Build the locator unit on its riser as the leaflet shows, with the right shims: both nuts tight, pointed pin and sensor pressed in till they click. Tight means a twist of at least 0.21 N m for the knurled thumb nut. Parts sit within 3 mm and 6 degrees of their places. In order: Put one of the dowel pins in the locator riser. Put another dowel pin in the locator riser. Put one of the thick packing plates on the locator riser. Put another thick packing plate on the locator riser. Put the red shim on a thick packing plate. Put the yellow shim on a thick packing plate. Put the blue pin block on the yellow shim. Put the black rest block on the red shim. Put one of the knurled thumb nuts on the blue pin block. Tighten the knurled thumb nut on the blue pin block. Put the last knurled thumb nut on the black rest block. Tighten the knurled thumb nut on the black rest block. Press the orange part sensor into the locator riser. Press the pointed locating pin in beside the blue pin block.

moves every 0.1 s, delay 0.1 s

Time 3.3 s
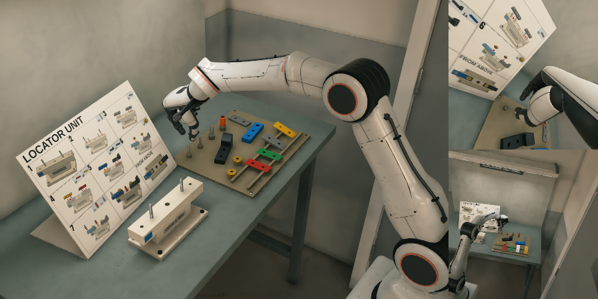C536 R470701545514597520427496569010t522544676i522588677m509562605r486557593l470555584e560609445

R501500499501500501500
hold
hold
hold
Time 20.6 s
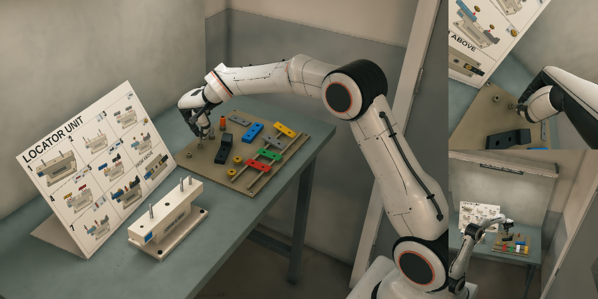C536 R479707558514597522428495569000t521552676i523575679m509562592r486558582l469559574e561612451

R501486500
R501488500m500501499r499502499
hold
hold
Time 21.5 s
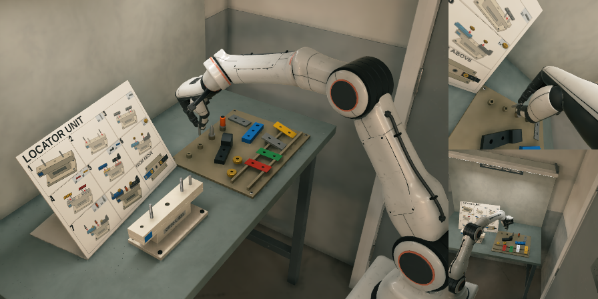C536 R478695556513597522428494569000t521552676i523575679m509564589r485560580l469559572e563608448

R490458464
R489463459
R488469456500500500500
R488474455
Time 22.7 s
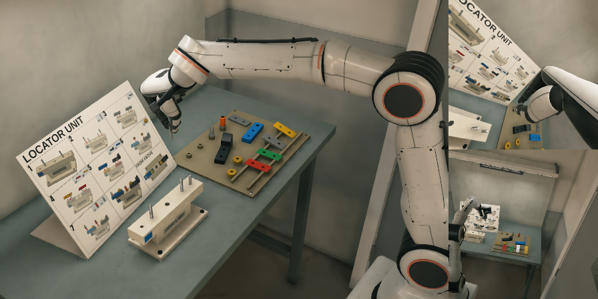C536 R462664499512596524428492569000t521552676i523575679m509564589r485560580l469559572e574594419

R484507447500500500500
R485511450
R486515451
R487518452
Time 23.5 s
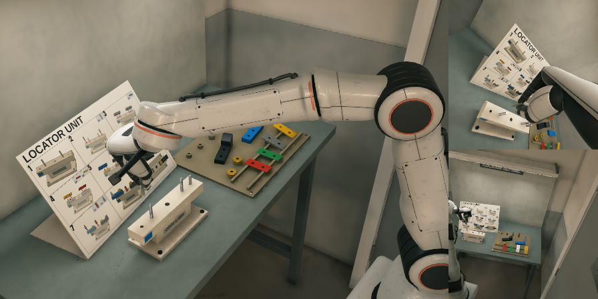C536 R449679455512596525428492569000t521552676i523575679m509564589r485560580l469559572e568595409

R499526487499500501500
R500519494
R501510498
hold
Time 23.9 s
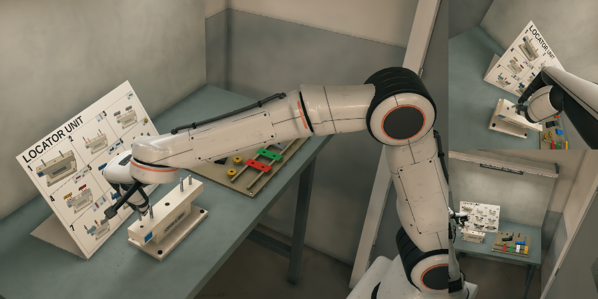C536 R448688450512596524428491569000t521552676i523575679m509564589r485560580l469559572e565596409

hold
hold
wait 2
R502498501
hold
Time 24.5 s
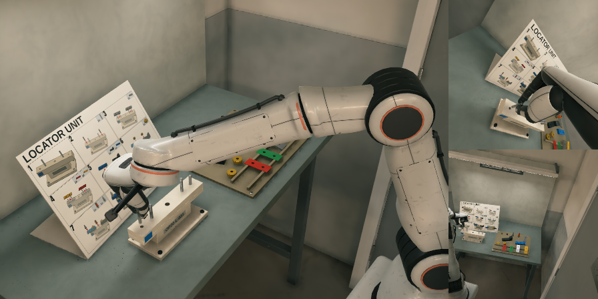C536 R448689450512596524428492569000t521552676i523575679m509564589r485560580l469559572e565596409

hold
hold
R502501500
R503504500
R503505500
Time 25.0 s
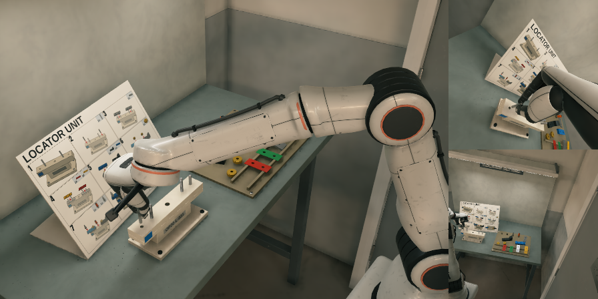C536 R448690450512596524428492569000t521552676i523575679m509564589r485560580l469559572e565596409

R502504500
hold
hold
hold
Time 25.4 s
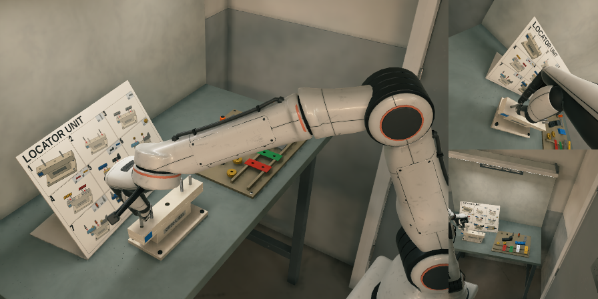C536 R448691450512596524428492569000t521552676i523575679m509564589r485560580l469559572e565596409

hold
R501499501
R501501500
R501502500
R501503500
R502502500t503511497i502489496r500501499
R502501500
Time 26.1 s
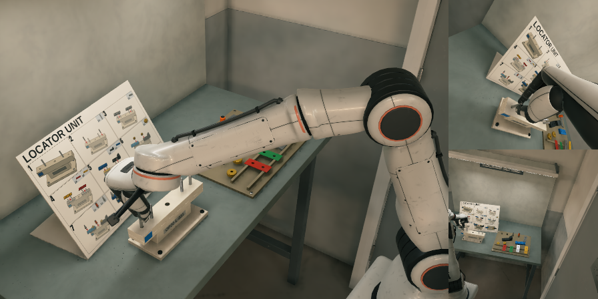C536 R448693450512596524428492569000t521552676i523575679m509564589r485560580l469559572e565596409

hold
hold
R501500500
R502501500
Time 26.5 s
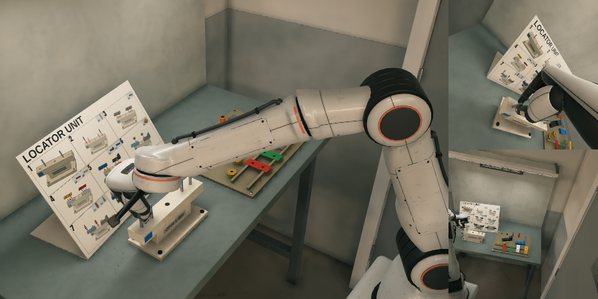C536 R448693450512596524428492569000t522552676i523575679m509564589r486561580l469559572e565596409

R502501500
hold
hold
R501502501
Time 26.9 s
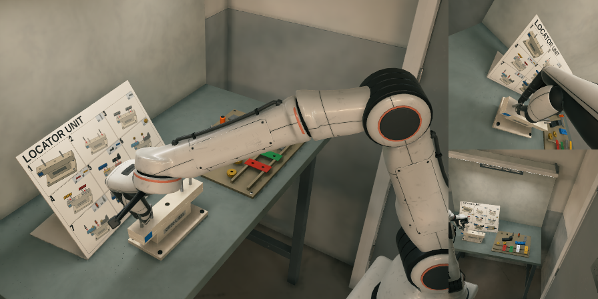C536 R448694450512596524428492569000t522552676i523575679m509564589r486561580l469559572e564596409

R502505501
R502505501
R501503500
hold
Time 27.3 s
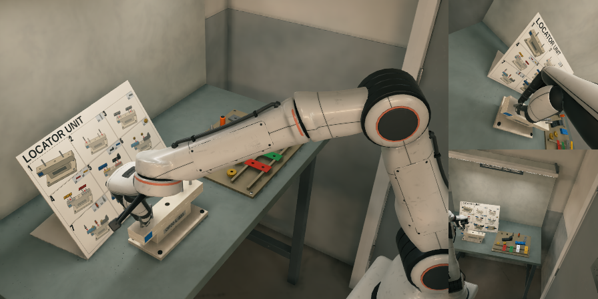C536 R448696451512596524428492569000t522552676i523575679m509564589r486561580l469559572e564597409

hold
hold
Rt501506498i501494498
Rt499500500i500499500
Rt500499500i500501500
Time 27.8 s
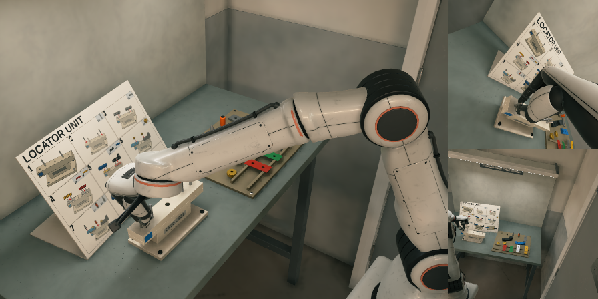C536 R448696451512596524428492569000t522551676i523576679m509564589r486561580l469559572e564597409

Rt500498500i500501500
Rt501498500i500502500
Rt501498500i500503500
Rt500492500i498511499m500499506r500497504l501498505
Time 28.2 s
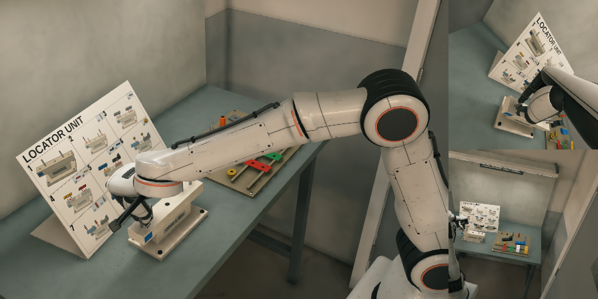C536 R448696450512596524428492569001t522549677i523578679m509564589r486561580l469559572e564597409

Rt500489500i498514499r501496505l500498505
Rt499493500m500498511r500498509l501498508
Rt499498500m500500506r500499505l501499506
Rt500501500m500502505r500500503l500500504
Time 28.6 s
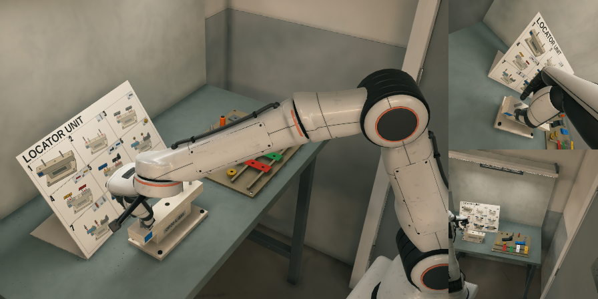C536 R448696451512596524428492569016t521540677i522592678m509562600r486558588l470556580e564597409

Rm500500503r500500503l500500502
R502495500t500501500m500499505r500500503l500500502
R502489500r500500503
R501480500r500500503l501500502
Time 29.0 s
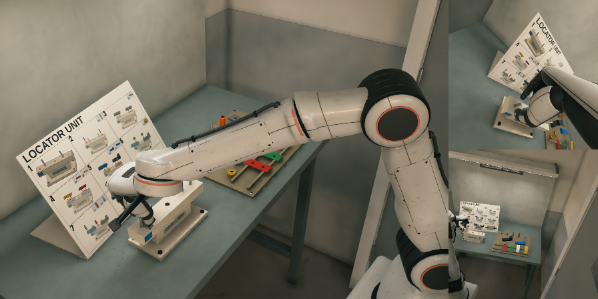C536 R448695450512596524428492569015t521541677i522592678m509562604r486557591l469556583e564597409

R500473500l501499501
R501475500l501499501
hold
R501497501
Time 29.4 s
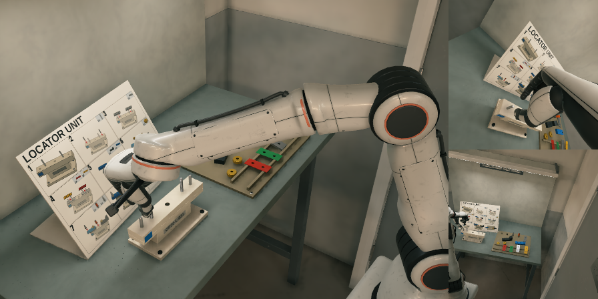C536 R448686450511596524428492569015t521541677i522592678m509562605r486557593l470555585e567595409

hold
hold
Rt500498501i500503501
Rt500487503i499516503
Rt500467503i499531503
